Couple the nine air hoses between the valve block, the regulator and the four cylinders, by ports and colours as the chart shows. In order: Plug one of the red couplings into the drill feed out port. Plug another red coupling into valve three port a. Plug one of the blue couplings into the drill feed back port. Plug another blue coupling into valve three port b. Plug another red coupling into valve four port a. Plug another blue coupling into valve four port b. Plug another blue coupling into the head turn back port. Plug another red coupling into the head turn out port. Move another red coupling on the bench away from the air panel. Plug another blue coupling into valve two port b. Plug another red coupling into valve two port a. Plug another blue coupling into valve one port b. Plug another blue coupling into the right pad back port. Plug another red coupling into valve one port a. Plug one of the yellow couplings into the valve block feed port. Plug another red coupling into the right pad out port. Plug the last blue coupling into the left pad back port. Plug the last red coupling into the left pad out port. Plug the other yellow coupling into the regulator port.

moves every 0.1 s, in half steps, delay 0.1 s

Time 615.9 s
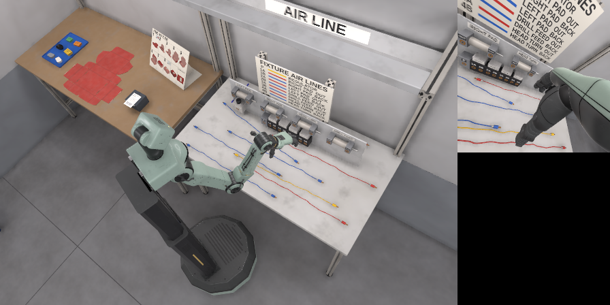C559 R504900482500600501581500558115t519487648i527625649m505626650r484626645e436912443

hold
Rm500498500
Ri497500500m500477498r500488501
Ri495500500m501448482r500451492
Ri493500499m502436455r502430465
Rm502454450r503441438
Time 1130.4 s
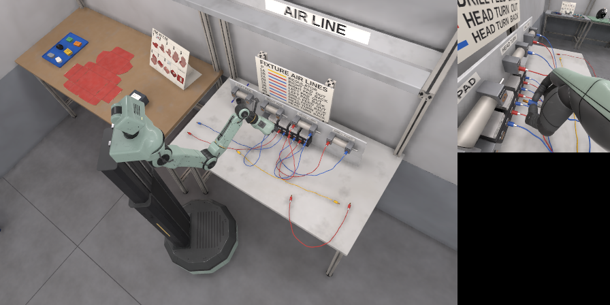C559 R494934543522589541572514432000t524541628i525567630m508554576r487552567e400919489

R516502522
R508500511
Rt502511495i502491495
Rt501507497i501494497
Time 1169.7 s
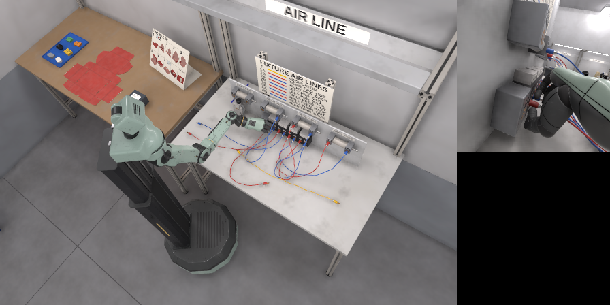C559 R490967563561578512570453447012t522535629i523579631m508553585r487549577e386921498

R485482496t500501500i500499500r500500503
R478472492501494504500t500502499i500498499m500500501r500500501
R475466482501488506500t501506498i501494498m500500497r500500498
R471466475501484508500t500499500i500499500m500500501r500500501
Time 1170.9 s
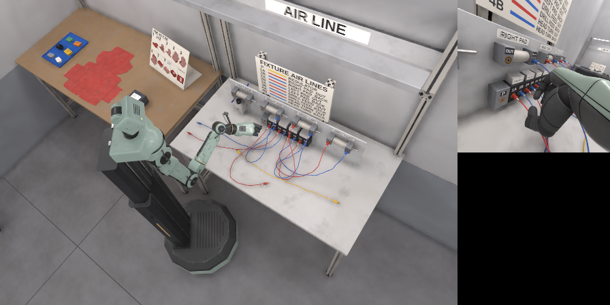C559 R464950547534588534594470483009t522536629i524577631m508552589r487549579e365935464

R458492467500472514500
R462498466500474514500
R464506466500474514500
R466516467500472512500
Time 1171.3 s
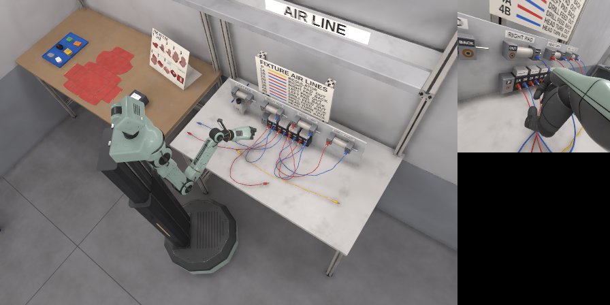C559 R454950540517590539598480503009t522536629i524577631m508552589r487549579e359936456

R466526469500472512500
R468536469500472514500
R470542469500474514500
R473550470500474514500
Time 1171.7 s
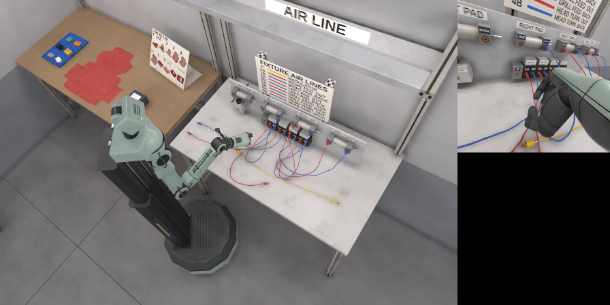C559 R446957533499591541597490524009t522536629i524577631m508552589r487549579e353936450

R475556472500474512500
R479556475500476512500
R482552477500480510500
R487540482501484508500
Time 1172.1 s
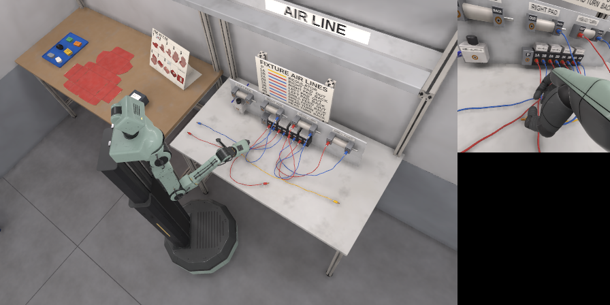C559 R440969528484590540591498541009t522536629i524577631m508552589r487549579e349936449

R492530487501490506500
R497518492498494502500
hold
R500500500500500500500
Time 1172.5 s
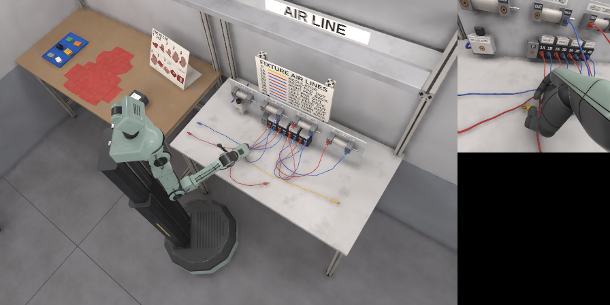C559 R439974526480590540589500546009t522536629i524577631m508552589r487549579e349936450

R500500500
hold
R500504500
R500508500500498500500
R500510500
R502512502500498500500
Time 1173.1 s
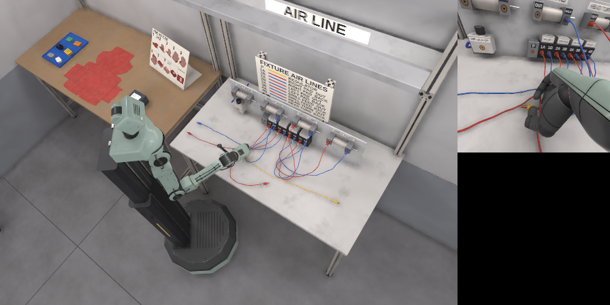C559 R439975526479590539588500547009t522536629i524577631m508552589r487549579e349936450

R502516502500496500500
R500516500
R500514500500498500500
R500512500500498500500
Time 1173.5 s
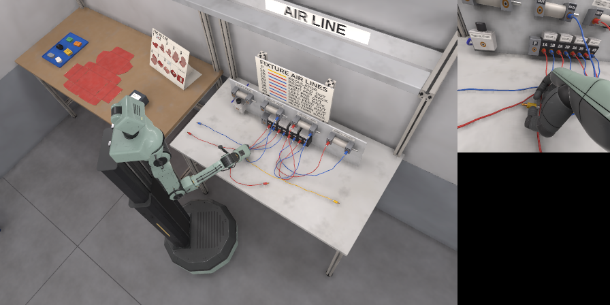C559 R439978526478590539587500549009t522536629i524577631m508552589r487549579e350936450

R500508500500498500500
hold
hold
hold
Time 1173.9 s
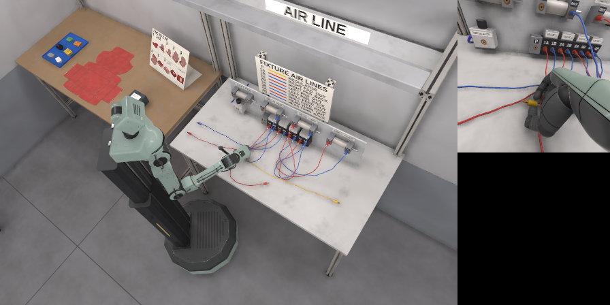C559 R439980526478590539587500550009t522536629i524577631m508552589r487549579e350936450

hold
hold
R500504500
hold
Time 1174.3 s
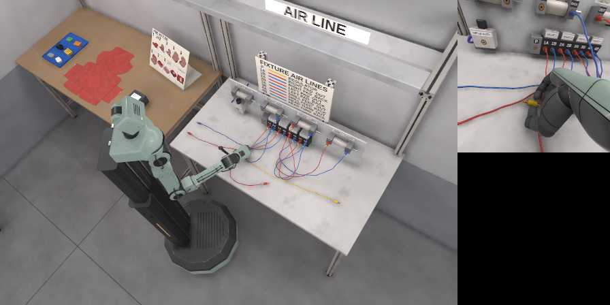C559 R439980526478590539587500550009t522536629i524577631m508552589r487549579e350936450

R500504500
R500504500
hold
R500504500
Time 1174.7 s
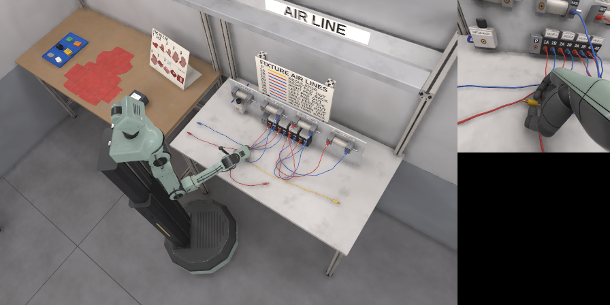C559 R439980526478589539587500550009t522536629i524577631m508552589r487549579e350936450

hold
hold
hold
hold
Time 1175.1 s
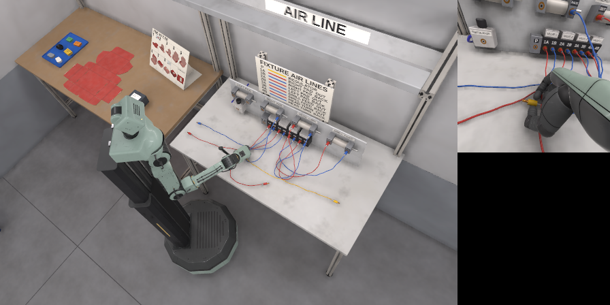C559 R439980526478590539587500550009t523536628i524577631m508552589r487549579e350936450

Rt500502500i500498500
Rt500505500i501495500
R500502500
Ri500495500
Ri500495500
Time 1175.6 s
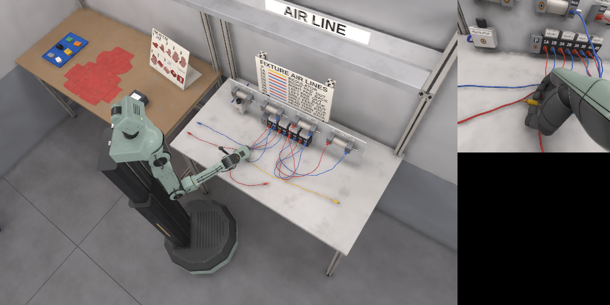C559 R439981526478590539587500550003t523540628i524572631m508552589r487549579e350936450

Ri500498500
R500504500t499499500i500497499
Rt500502499i501495498m500500497r500500497
Rm500500496
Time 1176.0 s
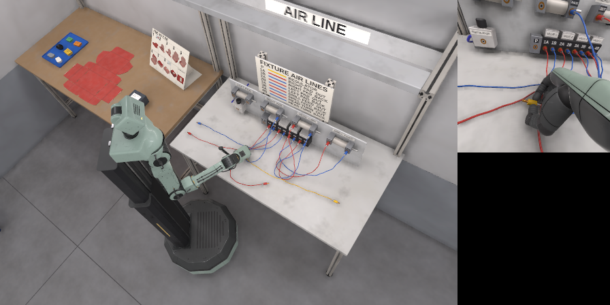C559 R439980526478590539587500550002t523540628i524570631m508552589r487549579e350936450

R498502500m500500496r500500496
Rt500503499m500500496r500500497
Rm500500496r500500497
R500504500i501496498m500500496r500500497
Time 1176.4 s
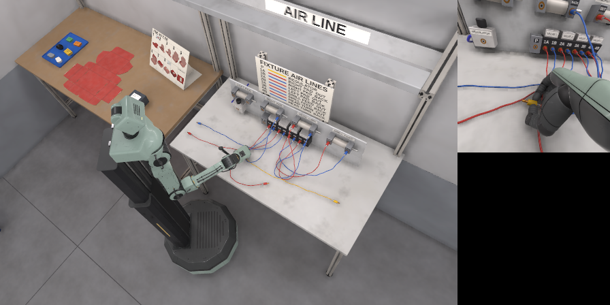C559 R439981526478590539587500550001t523541628i525569631m508552584r487549575e350936450

hold
R500502500m500501497r500501497
hold
hold
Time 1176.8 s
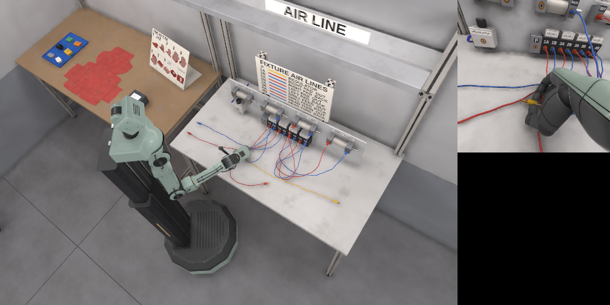C559 R439981526478590539587500550001t523541628i525569630m508553579r487549571e350936450

R500498500t499504499i500495498r500501499
R500492500t500508497i501491496
R500488500t500510496i501490495m500500499r500501499
R500486500t500506498i501493497m500501498r500501498
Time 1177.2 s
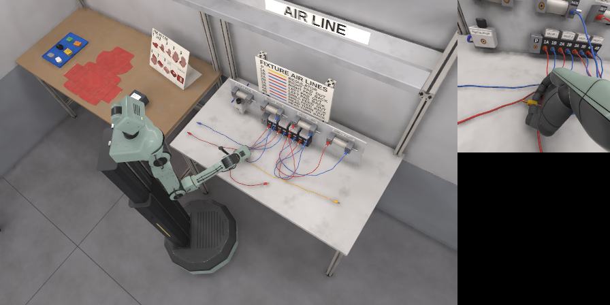C559 R439980526478590539587500550001t522541628i524568630m508553579r487550570e350936450

R500484500t500505498i501495498
R500484500m500501498
R500484500i501494497
R500484502
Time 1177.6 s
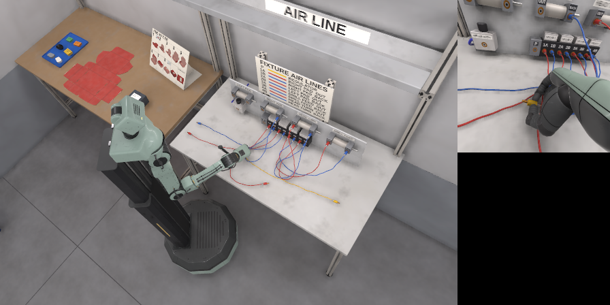C559 R439976526478590539587500550001t522541628i524568631m508554576r487551568e350936450

hold
R500498500
hold
hold
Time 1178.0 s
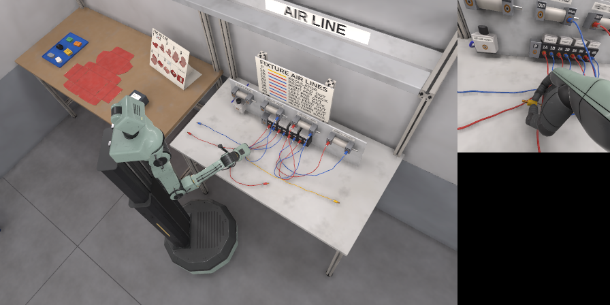C559 R439975526478590539587500550001t522541628i524568631m508554576r487551568e350936450

hold
R495498505
R490494512502502500500
R483492519504506501500
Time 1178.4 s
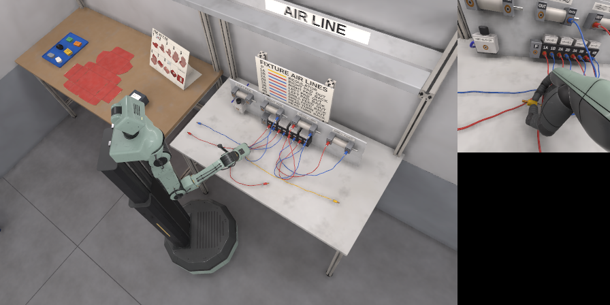C559 R438974527478589539587500549001t522541628i524568631m508554576r487551568e350936450

R478490526504508501500
R475486533506510499500
R476484535506512499500t501506498i501493497
R484482535506516499500t501507497i502492496
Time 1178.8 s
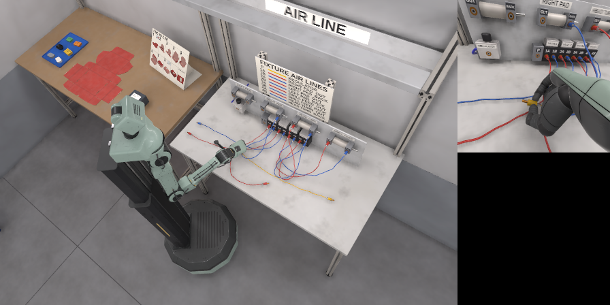C559 R433971534481588544591498542001t522541628i524568631m508554576r487551568e347936447

R496482533508520499500t501509497i502491496
R504484526507526495500t501510496i502490495
R510486521505528491500t501509496i501491495r500501499
R512486520502530489500t501507497i501492496
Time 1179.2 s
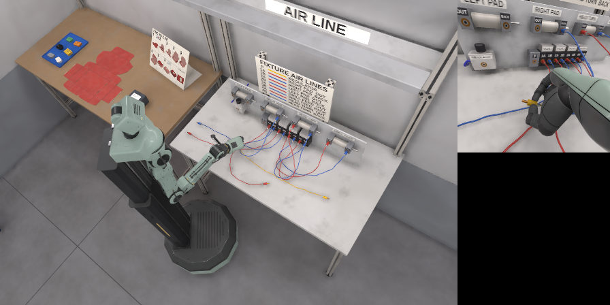C559 R434968541493586550597493525001t522541629i525568631m508554576r487552568e347936444

R514486520500530490500t501509496
R516488520502530489500t501510496i502490495
R516490522502530489500t501511495i502489494
R516490524500530490500t501512494i502488493
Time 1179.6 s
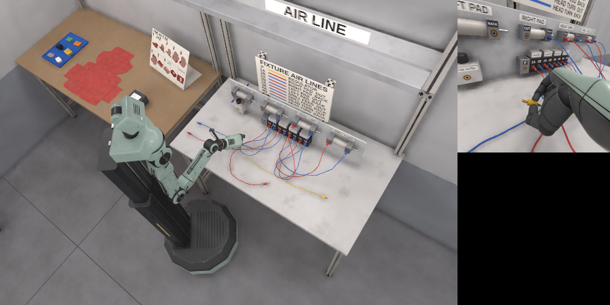C559 R438965545512585551599485502001t522541629i525568631m508554576r487552567e350936445

R518490523500530490500
R520494521503530491500
R520498521503530491500
R523500518498530488500
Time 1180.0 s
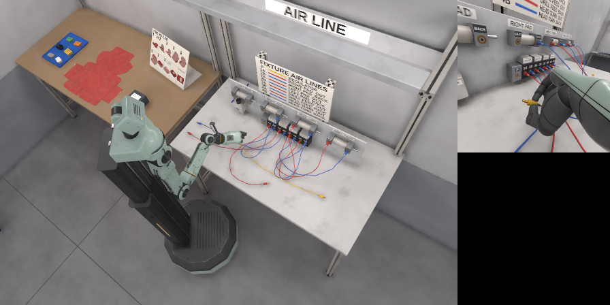C559 R444963550530583547595478478001t522541628i524567631m508554576r487552567e356936452

R527500516494530489500
R534502510492528489500
R543504505492528489500
R547504500492526489500t501510496i502490495
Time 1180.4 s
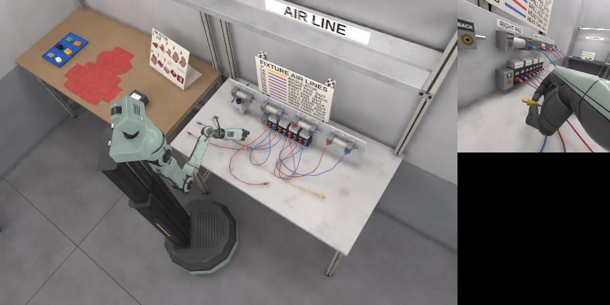C559 R452964552546582534586468459001t522541628i524567631m508554576r487552567e362936464

R547504500492526489500t501511495i502489494
R546506506492526491500t501510496i502490495
R547506512494524491500t501511495i502489494
R545508515497520492500t501512494
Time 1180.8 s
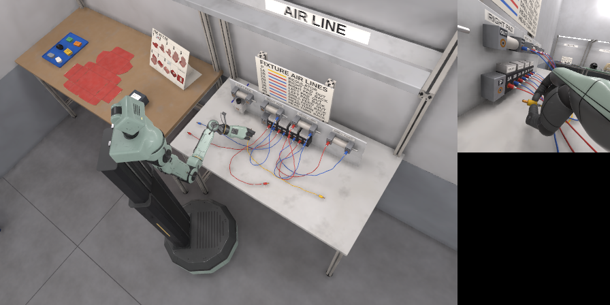C559 R463965552558579520574460446001t522541629i524567631m508554576r487552567e368933477

R544512519499516494500t501511495
R541512523499514496500t501512494
R535510528500512498500
R530506531500508498500
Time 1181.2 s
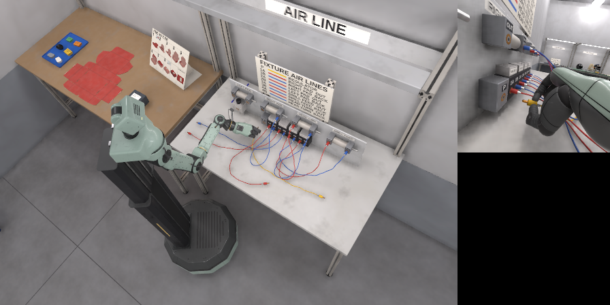C559 R473967557562577513566457438000t522541628i524567631m508554576r487552567e376928490

R524504530
R516502524
R511502516
R505500507t502510496i502490495
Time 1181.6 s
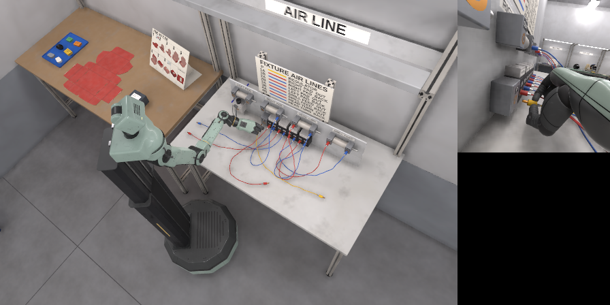C559 R477968563563577512565456437000t522541628i524567631m508554576r487552567e380923497

Rt501506498i501493497
Rt501505498i501494497
R500500500
hold
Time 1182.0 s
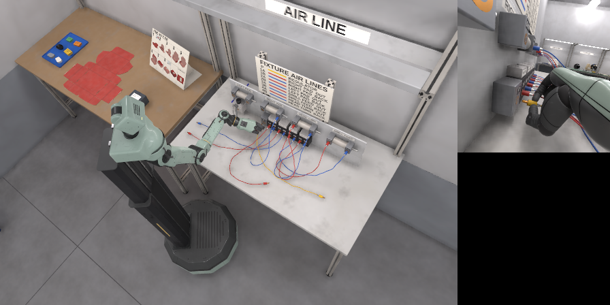C559 R477968563563577512565457437001t522541629i524568631m508554576r487552567e380923497

hold
hold
R502500502498502502500
R505500503496506503500i501495497
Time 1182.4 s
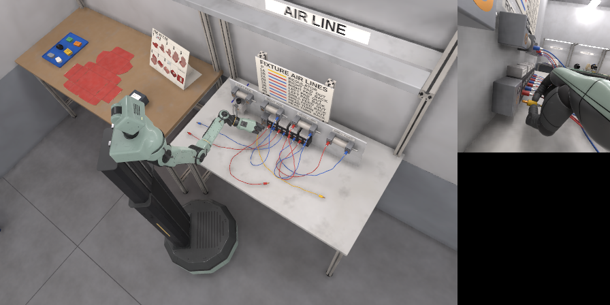C559 R477968563562577511565457437001t522541629i524568631m508554576r487552567e380923498

R507500505494506503500t501505498
R507502505495506505500
R507500505r500499500
R505498505
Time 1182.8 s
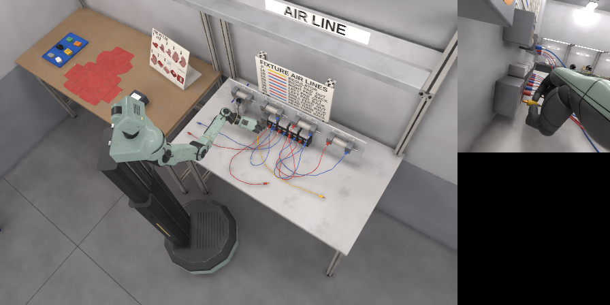C559 R479969564561579506563456436001t522541629i524568631m508554576r487552567e383920502

R503498504r500499501
R501500504t500505498m500500501
hold
R502500502
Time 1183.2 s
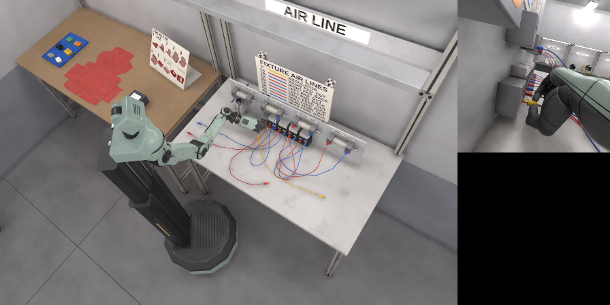C559 R479969564561579506563456436001t522541629i524568631m508554576r487551568e383919503

R502500502
R502500502
R500500502
R500498502
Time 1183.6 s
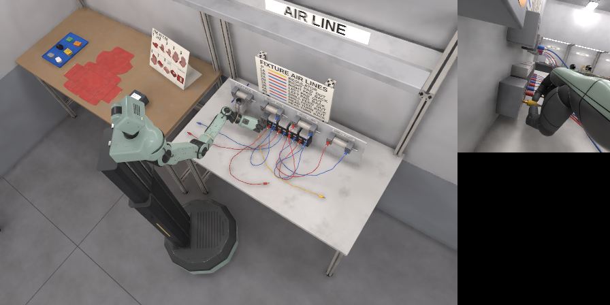C559 R480969565561579506563456436001t522541629i524568631m508554577r487551568e384918504

R500498502
R502500502
R502500502
R503498504
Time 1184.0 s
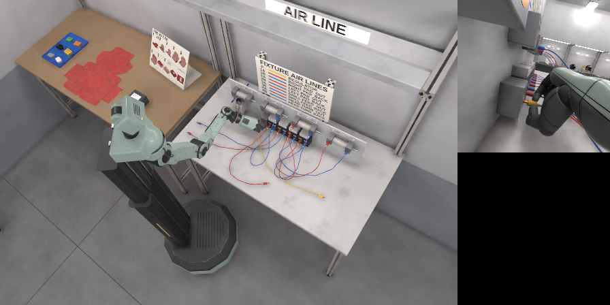C559 R480969565561579506563456436001t522541629i524568631m508554577r487551568e384918504

Ri501495498
R500500500t501506497i501494497
Rt502507497
Rm500500499
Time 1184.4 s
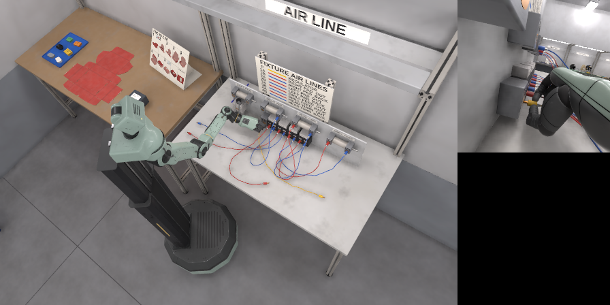C559 R480969565561579506563456436001t521541629i524568631m508554577r487551568e384918504

Rr500501499
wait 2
Rt501506497
R500500502i501495498
Ri501494497
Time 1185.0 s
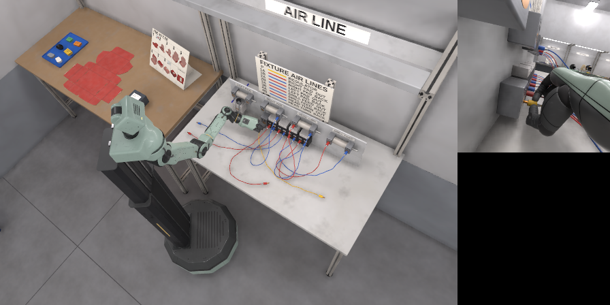C559 R480969565561579506563456436001t522541629i524568631m508554576r487552567e384918504

R501498504t502508497i502493497
Rt502509496i502492496
R501498504t502510495i502491495
R501500506t502511495i501490495
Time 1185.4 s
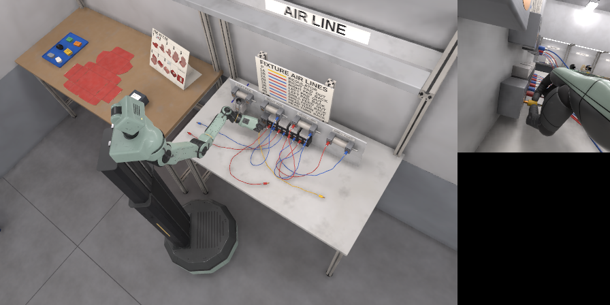C559 R480969565561579506563456436001t522541629i525568631m508554576r487552567e384918505

R501498506
R501498506
R501498506i502490495
hold
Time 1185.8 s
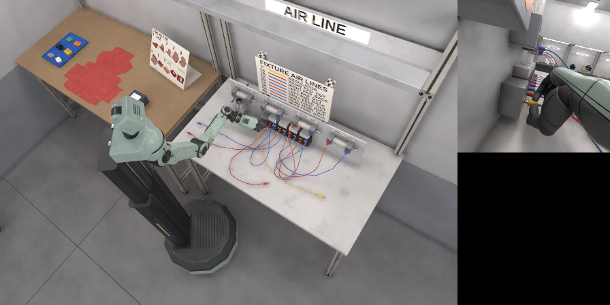C559 R480969566561579506563456436000t521542629i524568631m508554576r487552567e384918505

R501498508
hold
R503498508
R503498508
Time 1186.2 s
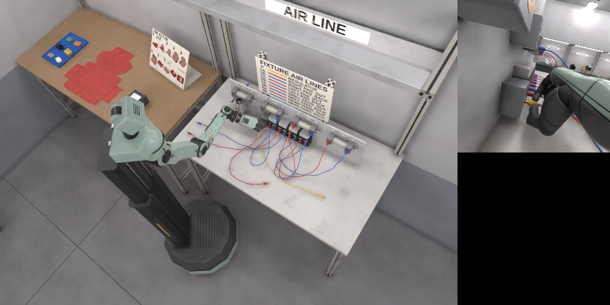C559 R480968566561579506563456436000t521542629i525568631m508554576r487552567e384917506

R503498508
hold
R503500506
hold
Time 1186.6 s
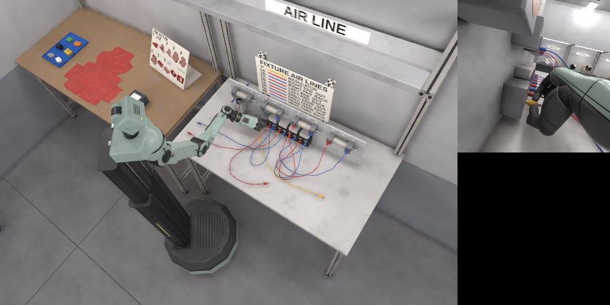C559 R480968567561579506563456436000t521542629i525568631m508554576r487552567e385917506

hold
Rt504514493i503486493m500500501r500499501
R503500506t505522487i504480487
R505500507t505524485i502478485
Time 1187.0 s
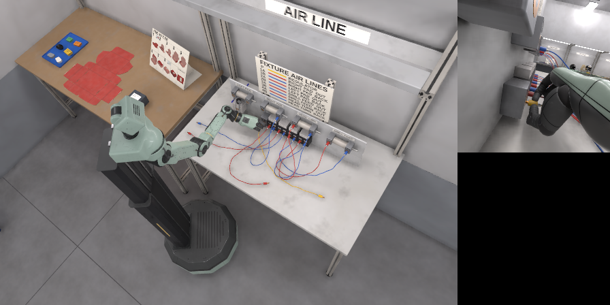C559 R480968567561579506563456436000t521542629i529567631m508554576r487552568e385917506

Rt506525485i501477484
R503500506i503477485m500500499
Rr500501499
R505498505
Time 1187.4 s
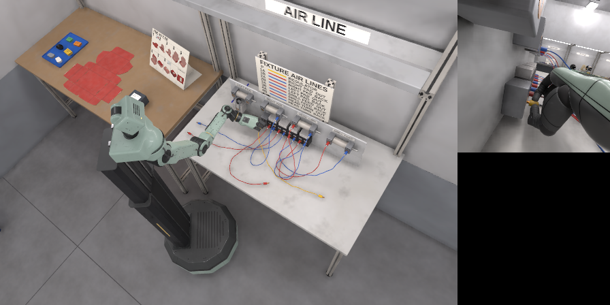C559 R480968567561579506563456436000t519543628i525567631m508554576r487551568e385916507

R505498507
R506498509
R508498511
R508498513
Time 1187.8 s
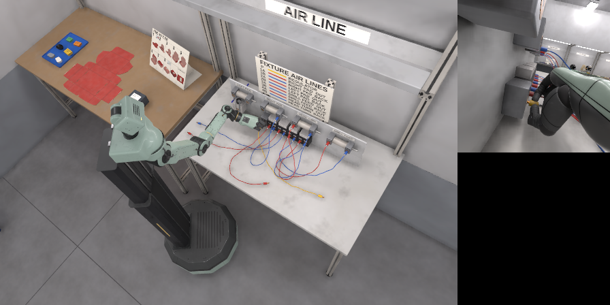C559 R480968568561579506563456436000t519543628i525567631m508554576r487552567e385916508

R508498513
R508498513
R509498515
R508498513
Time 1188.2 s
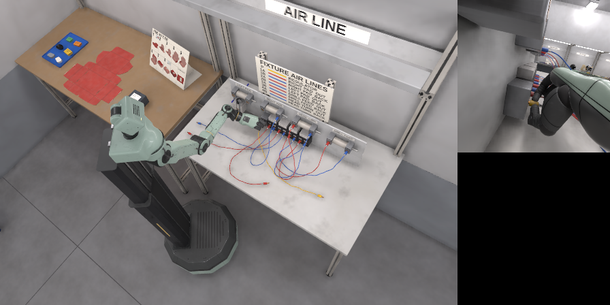C559 R481968569561579506563456436000t519543628i525567631m508554576r487552567e386914509

R508498513
R509500515
R511500516
R511500518500500500500t507523486i505477484
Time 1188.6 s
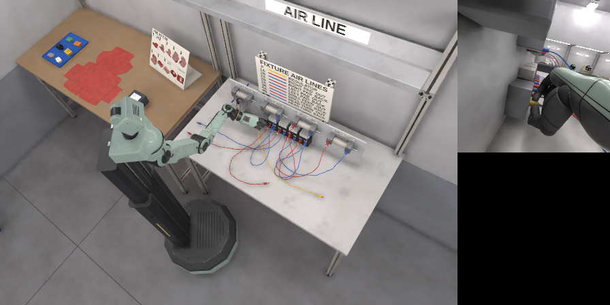C559 R481968569561579506563456436000t519543628i525567631m508554576r487552567e387913510

R514500520
R514500520
R514500520
hold
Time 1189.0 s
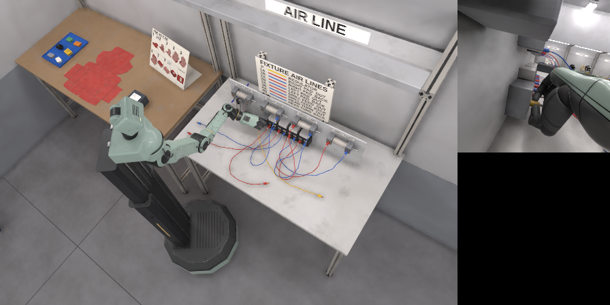C559 R481968569561579505563456435000t517543628i524568631m508554576r487552567e387913511

hold
R506500513
R501500504
R495500497
R490500492
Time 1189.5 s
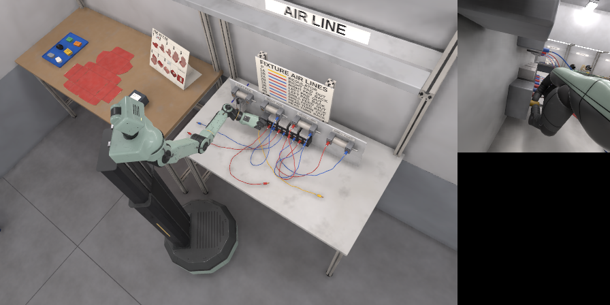C559 R481968569561579506563456436000t518543628i525567631m508554576r487552567e386915508

R490498492
hold
hold
R495500497t504519490i504482489
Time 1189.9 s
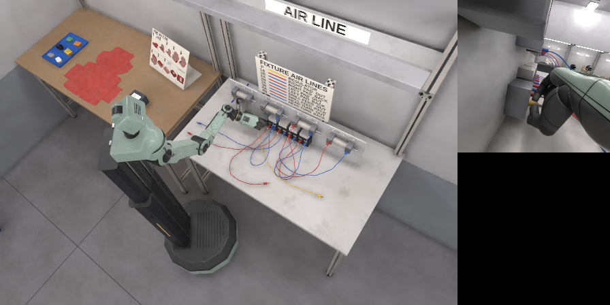C559 R481968569561579506563456436000t520543629i525567631m508554576r487552567e385915508

R498500498t501507497i501493497
R498500498t500499500i501500500
R498500498i500501500
Rt501499499
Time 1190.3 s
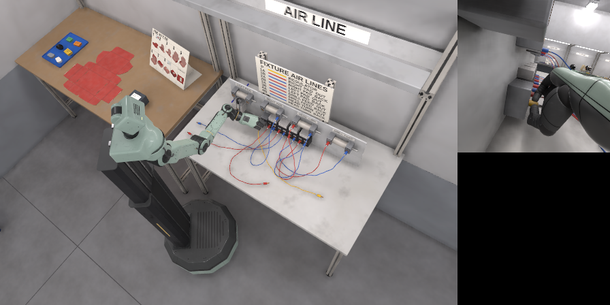C559 R481968569561579506563456436001t520541629i525568632m508554576r487552567e386915508

Ri500501499
Rt501497499i500502499
Rt500493501i499508499m500499504r500498504
Rt501492501i498511499m500498508r500497507
Rt501496500i499507499m500498509r500497508
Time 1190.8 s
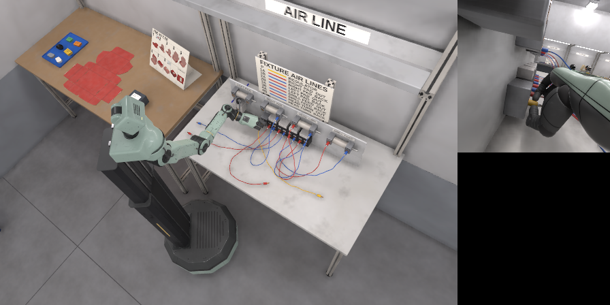C559 R480968569561579506563456436009t521536629i524574631m508553578r487551569e385915508

Rt501500500m500500508r500499507
R492494491i500499500m500500506r500499505
R481488483r500500504
R469478475502504500500m500500502
